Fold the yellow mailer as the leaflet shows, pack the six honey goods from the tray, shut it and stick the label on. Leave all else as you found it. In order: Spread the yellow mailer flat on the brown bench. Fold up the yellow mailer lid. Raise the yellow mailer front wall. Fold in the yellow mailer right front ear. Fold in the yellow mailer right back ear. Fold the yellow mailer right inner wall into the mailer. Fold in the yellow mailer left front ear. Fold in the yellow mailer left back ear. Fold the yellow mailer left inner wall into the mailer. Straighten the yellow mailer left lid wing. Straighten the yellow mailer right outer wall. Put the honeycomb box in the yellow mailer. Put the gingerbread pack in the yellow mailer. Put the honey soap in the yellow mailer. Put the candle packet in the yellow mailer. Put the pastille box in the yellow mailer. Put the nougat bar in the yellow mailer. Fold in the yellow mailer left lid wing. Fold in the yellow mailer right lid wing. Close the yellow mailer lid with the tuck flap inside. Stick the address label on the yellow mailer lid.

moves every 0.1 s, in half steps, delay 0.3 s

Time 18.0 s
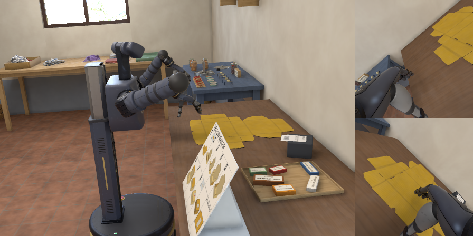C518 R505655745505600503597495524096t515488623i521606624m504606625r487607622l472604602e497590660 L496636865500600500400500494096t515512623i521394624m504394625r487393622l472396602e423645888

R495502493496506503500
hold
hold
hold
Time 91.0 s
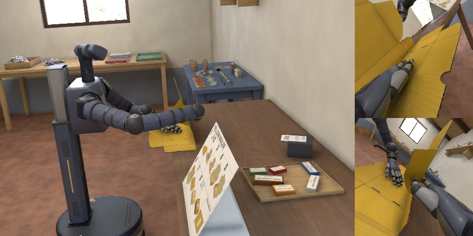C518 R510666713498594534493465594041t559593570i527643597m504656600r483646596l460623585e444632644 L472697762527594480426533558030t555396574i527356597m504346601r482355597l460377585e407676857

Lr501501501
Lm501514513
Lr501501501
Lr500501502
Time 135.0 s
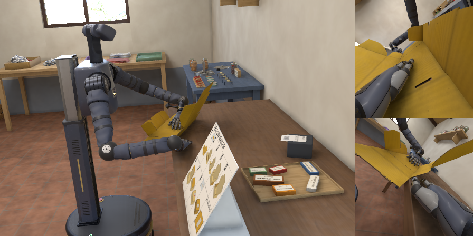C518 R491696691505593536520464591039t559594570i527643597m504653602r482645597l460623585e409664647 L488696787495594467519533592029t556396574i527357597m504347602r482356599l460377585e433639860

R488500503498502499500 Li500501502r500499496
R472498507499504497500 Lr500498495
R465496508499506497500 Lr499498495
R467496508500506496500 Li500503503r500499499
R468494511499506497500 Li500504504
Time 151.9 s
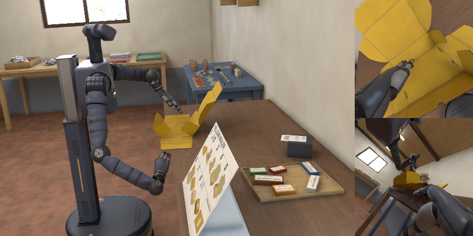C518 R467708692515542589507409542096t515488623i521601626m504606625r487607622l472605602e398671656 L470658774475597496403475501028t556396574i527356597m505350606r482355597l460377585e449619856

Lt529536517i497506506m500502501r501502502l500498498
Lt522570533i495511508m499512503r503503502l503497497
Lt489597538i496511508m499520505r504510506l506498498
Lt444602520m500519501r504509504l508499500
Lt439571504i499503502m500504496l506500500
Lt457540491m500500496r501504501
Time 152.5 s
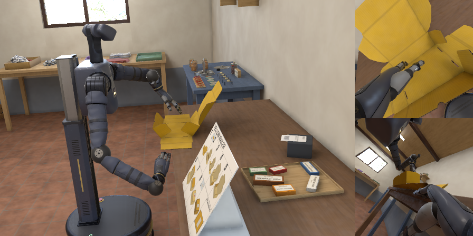C518 R467708692515542589507409542096t515488623i521601626m504606625r487607622l472605602e398671656 L470658774475597496403475501080t580460607i522367605m504363612r485360601l463375583e449619856

Lt481517490
Lt492508493r500502501
Lt496503496
L501508498502500501500
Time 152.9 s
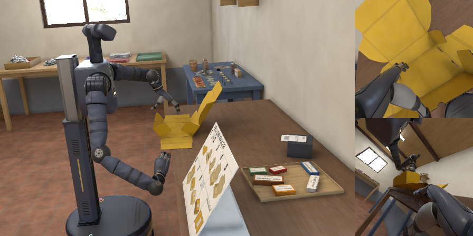C518 R467708692515542589507409542096t515488623i521601626m504606625r487607622l472605602e398671656 L470658774475597496403475501096t521532612i521370607m504369609r487368604l468375583e449619856

L500524496t499500499
L501538494504500502500
L501544494
L501544494504502500500
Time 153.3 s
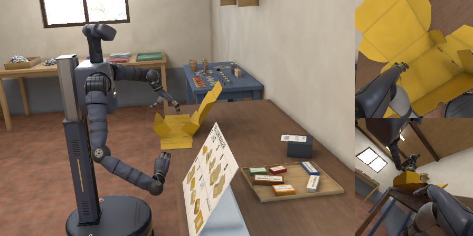C518 R467708692515542589507409542096t515488623i521601626m504606625r487607622l472605602e398671656 L470660774474597497403474501096t515536607i521370607m504370608r487369604l469375583e449620855

L501544494
L500534496503500499500
L499518497
hold
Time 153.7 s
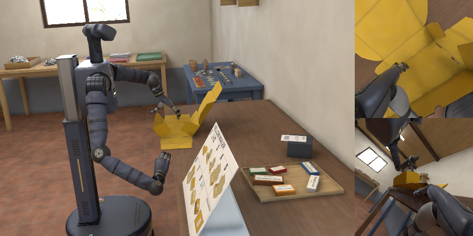C518 R467708692515542589507409542096t515488623i521601626m504606625r487607622l472605602e398671656 L470670772474596500404474501096t515536606i521370607m504370608r487369604l469375583e449625853

hold
L499500502499500506500
L497502501499500511500
L497504501500500513500
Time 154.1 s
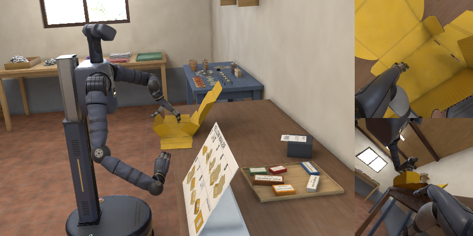C518 R467708692515542589507409542096t515488623i521601626m504606625r487607622l472605602e398671656 L470672772474596500404474500096t515536606i521370607m504370608r487369604l469375583e449626852

L497504501500500513500
L497506501500500513500
L498508499500500513500
L500510500500500509500
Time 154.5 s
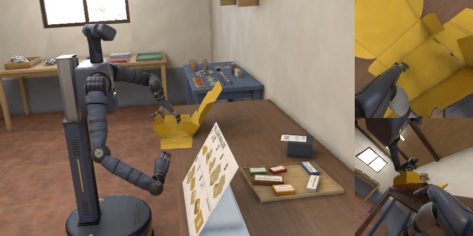C518 R467708692515542589507409542096t515488623i521601626m504606625r487607622l472605602e398671656 L470673772466594500406466500096t515536606i521370607m504370608r487369604l469375583e449626852

L502514501500500504500
L501518503501500503500
L499520502501500503500
L500512500
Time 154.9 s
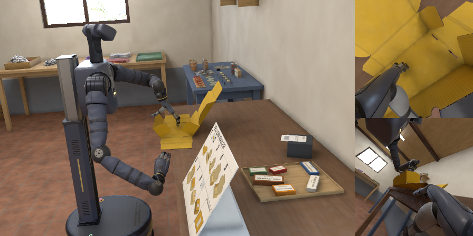C518 R467708692515542589507409542096t515488623i521601626m504606625r487607622l472605602e398671656 L469675772459591500409459500096t515536606i521370607m504370608r487369604l469375583e449627852

R500500500
hold
Lm500498501
R501498498
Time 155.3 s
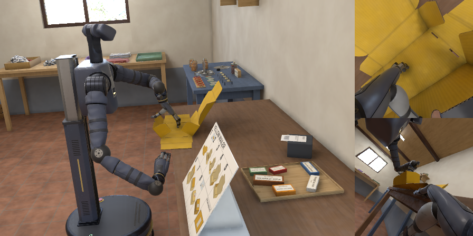C518 R467708692515542589507409542096t515488623i521601626m504606625r487607622l472605602e398671656 L469677772459591501409459500096t515536606i521370607m504371608r487369604l469375583e449628851

R500484496 L497512501m501497501
R499470493 L499514502
R499462493
R501460494500502500500 Lm501496500
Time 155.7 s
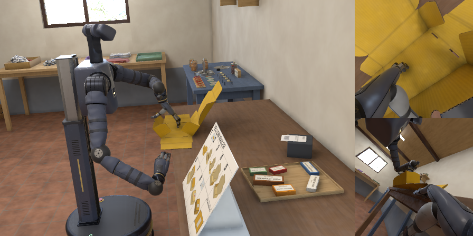C518 R467706692516542589507409542096t515488623i521601626m504606625r487607622l472605602e397671655 L469677772460592500408460500096t515536606i521370607m503371608r487369604l469375583e449628851

R500462496 Lm501495500
R501462498e481498493
R502462501m500501500e485500495 Lm501494499e502498501
R502460505500498500500e487498494
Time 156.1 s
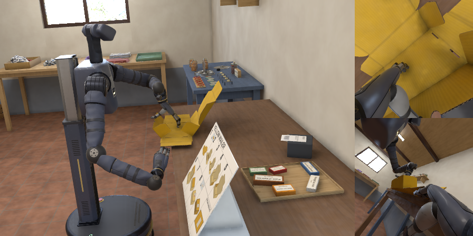C518 R467698690516543589507410542096t515488623i521601626m504606625r487607622l472605602e392669652 L470677772461592501408461500096t515536606i521370607m504372609r487369604l469375583e449628851

R504460506 Lm501494499
R503462508
R503464508502498501500 Lm501493499
R504464511
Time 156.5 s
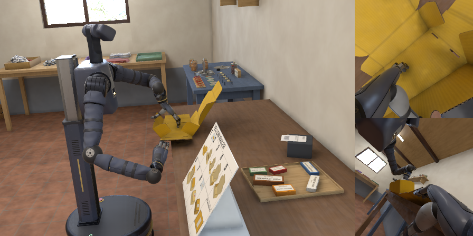C518 R467689691516543589507410542096t515488623i521601626m504605626r487607622l472605602e389668651 L469677772461592501408461500096t515536606i521370607m504371608r487369604l469375583e449627852

R506464514500498500500m501502499 Lm501493498
R507466517500498500500m501503499 Lm501493498
R506468519500496500500
R507468521m500503500 Lm501492498
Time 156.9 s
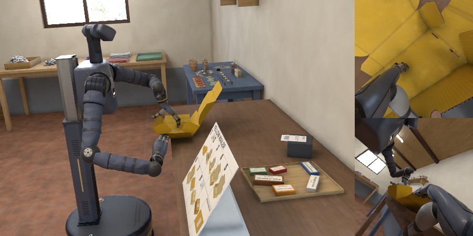C518 R467681693514543589507410542096t515488623i521601626m504605626r487607622l472605602e387667649 L469677772461592501408461500096t515536606i521370607m504371609r487369604l469375583e449627852

R510470525502498501500
R510474525502498501500m499502500
R507484517500498500500 Lm502492497
hold
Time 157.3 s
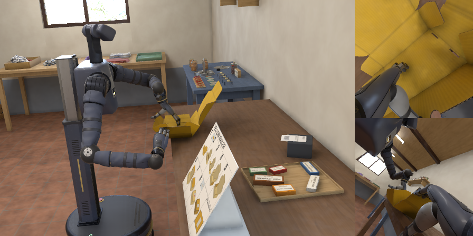C518 R468674698512543590506410542096t515488623i521601626m505607625r487607622l472605602e388667649 L469677772461592501408461500096t515536606i521370607m504370609r487369604l469375583e449627852

hold
Lm501493498
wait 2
R504502502m499501500
R505502503m499501499e503504508
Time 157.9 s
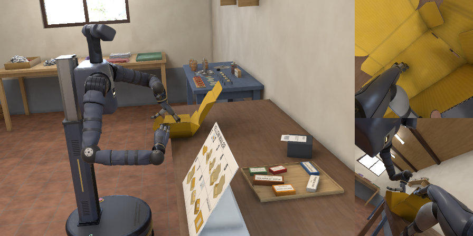C518 R468672700512543590505410542096t515488623i521601626m504607625r487607622l472605602e388667649 L469677772461592501408461500096t515536606i521370607m504369608r487369604l469375583e449627852

hold
R504500500
Rm500501500
Lm501494498
R505496507
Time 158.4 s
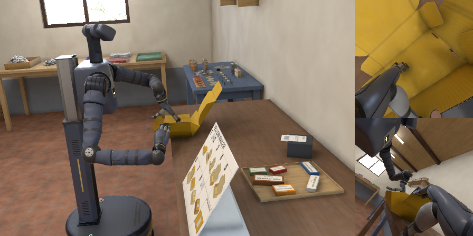C518 R469672700512543590505410542096t515488623i521601626m503606625r487607622l472605602e389668650 L469677772461592501408461500096t515536606i521370607m504369608r487369604l469375583e449627852

R510484520500498500500
R516478530m500501500
R518476531500498500500
R518478531500498500500 Lm501494499
R520482532500496500500
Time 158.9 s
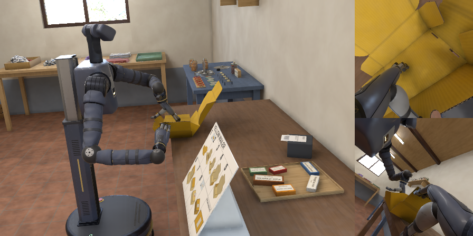C518 R470670703511543590505409542096t515488623i521601626m504606625r487607622l472605602e390668650 L469677772461592501408461500096t515536606i521370607m504369608r487369604l469375583e449627852

R519484534
R519488534
R521490535499500502500 Lm501494499
R521490535499498502500
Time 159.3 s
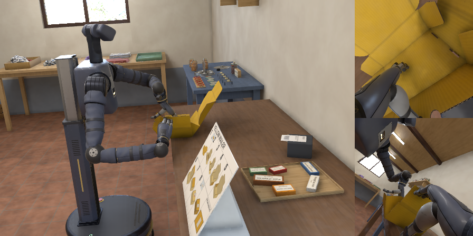C518 R473665709509543590503409542096t515488623i521601626m504606625r487607622l472605602e395669651 L469677772461592501408461500096t515536606i521370607m504369608r487369604l469375583e449627852

R521490535e523510520
R522494537e523512522
R518496531500500500500
hold
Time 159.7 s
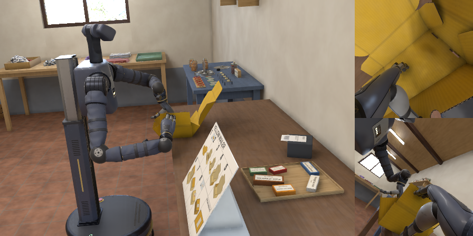C518 R477663717507543590503410543096t515488623i521601626m504606625r487607622l472605602e400670654 L469677772461592501408461500096t515536606i521370607m504369608r487369604l469375583e449627852

Lm501495498
Rm500501501
hold
R504500506
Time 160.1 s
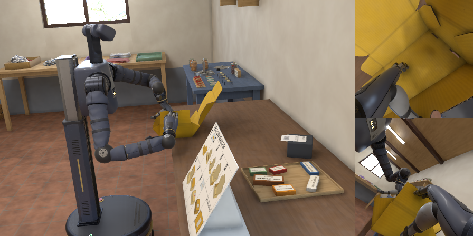C518 R479662721507543590503410543096t515488623i521601626m504607625r487607622l472605602e402671656 L469677772461592501408461500096t515536606i521370607m504369608r487369604l469375583e449627852

R504496515497500501500
R503494521
R503496521496500500500m500501499
R503498521493500501500
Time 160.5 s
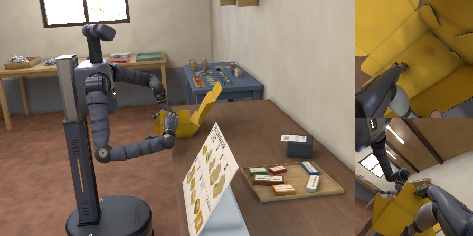C518 R480661722508543590503410543096t515488623i521601626m504607626r487607622l472605602e403671656 L469677772461592501408461500096t515536606i521370607m504369607r487369604l469375583e449627852

R503500521490500502500
R502502523488500501500 Lm500495500
R502504523488500501500
R502506519491500500500m500499500
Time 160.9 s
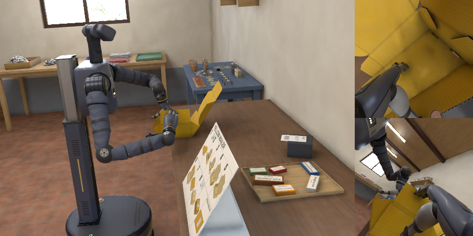C518 R480660727507548588504412547096t515488623i521601626m504607625r487607622l472605602e404671656 L469677772461592501408461500096t515536606i521370607m504369607r487369604l469375583e449627852

hold
hold
Lm501495499
hold
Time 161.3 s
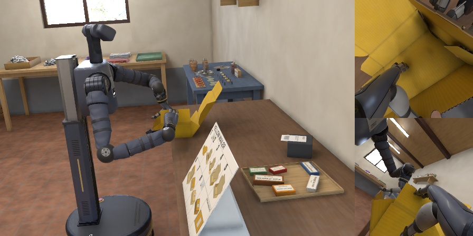C518 R480661731507553585504415553096t515488623i521601626m504608625r487607622l472605602e405670655 L469677772461592501408461500096t515536606i521370607m504369608r487369604l469375583e449627852

R503502490502500501500m501498501
R502502472506498501500
R502502459509498500500
R503502457511500501500m500498500
R503504457509500500500e491500500
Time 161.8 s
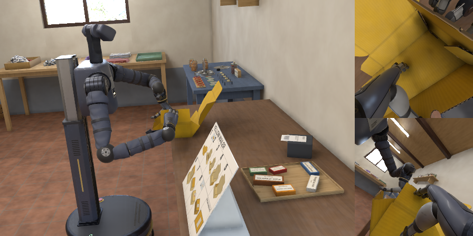C518 R479661728507551586504414551096t515488623i521601626m504607625r487607622l472605602e404670654 L469677772461592501408461500096t515536606i521370607m504369608r487369604l469375583e449627852

R502506459504500500500
R504508460502500501500
R505512458502500501500m500501500
R502512468
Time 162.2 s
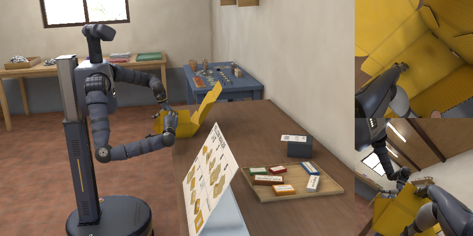C518 R479661719507545589503411545096t515488623i521601626m505605625r487607622l472605602e402670654 L469677772461592501408461500096t515536606i521370607m504369608r487369604l469375583e449627852

R503506486m499502500
R504502497500500500500
hold
hold
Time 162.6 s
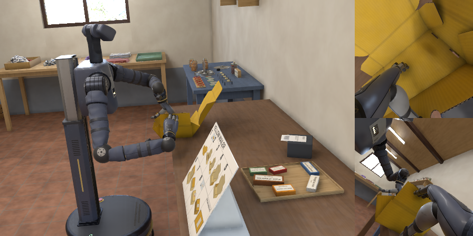C518 R479663712507544589504410544096t515488623i521601626m504605625r487607622l472605602e402668651 L469677772461592501408461500096t515536606i521370607m504369608r487369604l469375583e449627852

L500478500
Rm500502500 L500446500498502508500
L500432500499508502500m500502500
L498438504498514495500m499504501
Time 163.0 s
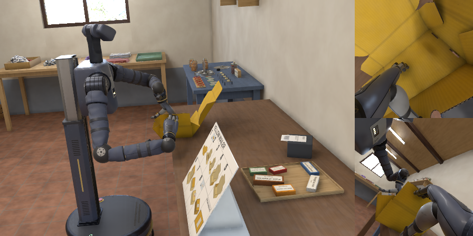C518 R480663712507544589504410544096t515488623i521601626m504606625r487607622l472605602e402668651 L469674772459591501409459500096t515536606i521370607m505365607r487369604l469375583e449627852

R497500501 L497444507498520490500m499504501
Rm500500499 L498450513497524488500
L502456519496526485500
Rm500499500 L501462525496526485500
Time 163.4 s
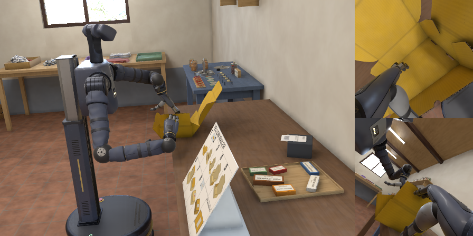C518 R480663712507544589503410544096t515488623i521601626m504607626r487607622l472605602e402668651 L469662773463593503408463509096t515536606i521370607m504368608r487369604l469375583e451620853

L500468531497526483500
L500478531498524486500
Rm501500500 L499488520498514490500
L501496507
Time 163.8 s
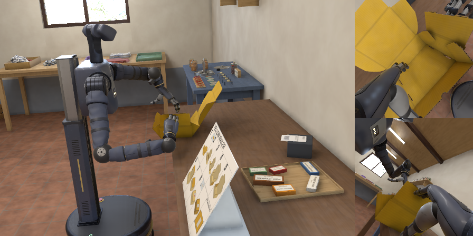C518 R480663712507544589503410544096t515488623i521601626m504606625r487607622l472605602e402668651 L470653779477597507408476530096t515536606i521370607m504369608r487369604l469375583e446616861

hold
hold
hold
Rm499500500 Lt516489507i501498499m500499500
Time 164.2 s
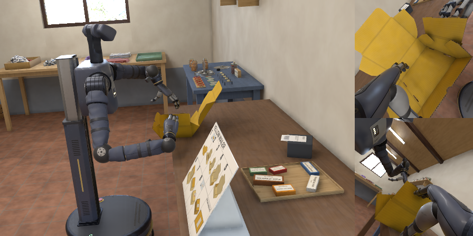C518 R480663712507544589504410544096t515488623i521601626m505606625r487607622l472605602e402668651 L470652781481598508408479534096t515536606i521370607m504369608r487369604l469375583e443615864

Lt548461510i502493496m500496501r499498499
Lt565427498i504490493m500485498r498496499l497501501
Lt550402475i504490491m501480494r496489496l494501502
Lt504399460i503493494m501484494r496491496l492502502
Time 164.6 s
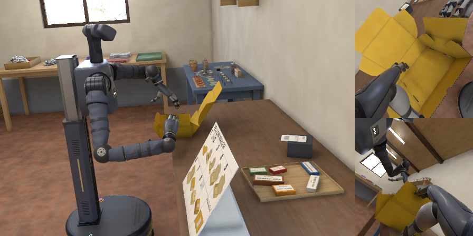C518 R480663712507544589503410544096t515488623i521601626m504606625r487607622l472605602e402668651 L470652781480598508408479534096t534525613i522367606m504368608r487368604l469375583e443615864

Lt476428467
Lt473463483r499497497
Lt484489497i501500499
L499500502500502500500t491496501i500501500
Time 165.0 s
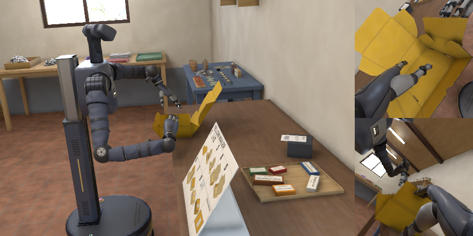C518 R480663712507544589503410544096t515488623i521601626m504606625r487607622l472605602e402668651 L470652781480598508408479534043t574409579i526356596m505346602r483358600l461377585e443615864

L498502504494512495500m500500499
L499506506489522490500t497499500
L501510507486526487500t499499499m500500499e456500536
L502510505487528485500
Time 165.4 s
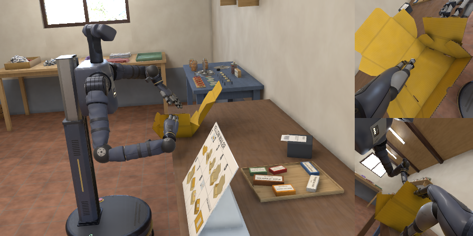C518 R480663712507544589504410544096t515488623i521601626m504606625r487607622l472605602e402668651 L470652781482598507409481538030t556397576i527357597m505347602r482356598l461377585e441615866

L502512505487528485500
L503514504486526487500
L505518504486526487500
L505520503485526486500
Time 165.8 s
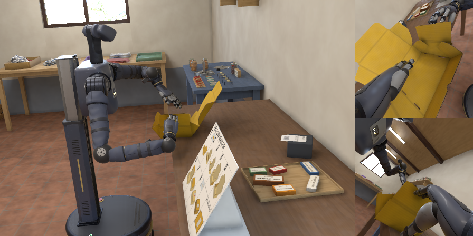C518 R480663712507544589504410544096t515488623i521601626m504606625r487607622l472605602e402669651 L471655782493600500418494557029t556396575i526357597m505347602r482355598l460377585e431615873

L506522501486528487500
L506522501486528487500
L508524502486526487500
L508526502486526487500
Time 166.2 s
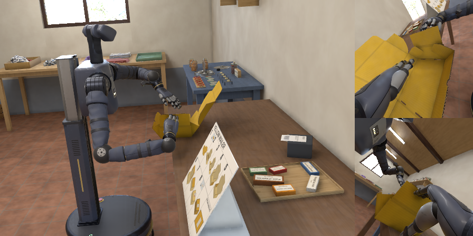C518 R480663712507544589503410544096t515488623i521601626m504606625r487607622l472605602e402669651 L472659782502600490431508572029t556396575i526357597m505347601r482355598l460377585e422617878

L509526500486528487500
L509526500486528487500
L511528501486528489500
L514530498485528490500
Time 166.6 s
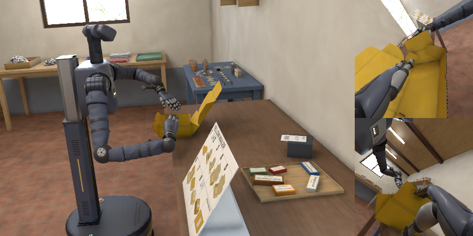C518 R480663712507544589503410544096t515488623i521601626m504606625r487607622l472605602e402669651 L474664782509597479449522583029t556396575i526357597m505347601r482355598l460377585e417618880

L519536489484528492500
L521542479483528494500
L522546468482528496500
L524548460482528496500
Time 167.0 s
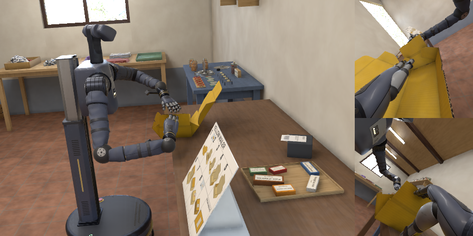C518 R480663712507544589503410544096t515488623i521601626m504606625r487607622l472605602e402669651 L477671780510594467469535588029t556396575i526357597m505347601r482355598l460377585e418622879

L523546453484528497500
L520542450484528497500e538556441
L515534445484524497500e537546442
L510526443487518496500
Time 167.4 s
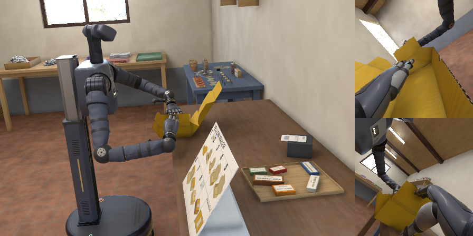C518 R480663712507544589503410544096t515488623i521601626m504606625r487607622l472605602e402669651 L482680772504588453489547587029t556396575i526357597m505347601r482355598l460377585e424636869

L503520435490510497500
L498514430494502499500
L496508454
hold
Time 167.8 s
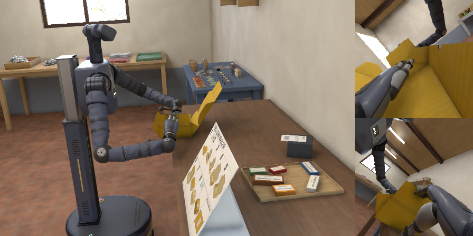C518 R480663712507544589504410544096t515488623i521601626m504606625r487607622l472605602e402669651 L484686759498583444502556583029t556396575i526357597m505347601r482355598l460377585e431645857

L500498500498500499500
hold
hold
R499494511 L500500500
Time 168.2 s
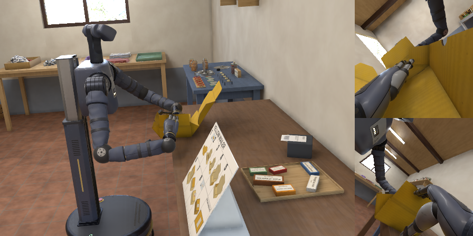C518 R480663712507544589503410544096t515488623i521601626m504606625r487607622l472605602e402669651 L484687753499582442502558582029t556396575i526357597m505347601r482355598l460377585e433648853

R499490524
R500488531498502499500
R500490531
R499492530497502501500
